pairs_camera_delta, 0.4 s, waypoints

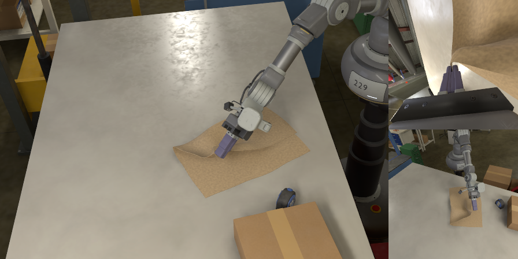R 83 73 1609, -55 83 11, 55 26 79, 2. Camera 1279, -8 -71 -69

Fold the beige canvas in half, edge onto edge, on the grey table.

position x=+33 y=-5 z=-10 rotation rx=-3.7 ry=+1.4 rz=-2.9 grip=-2
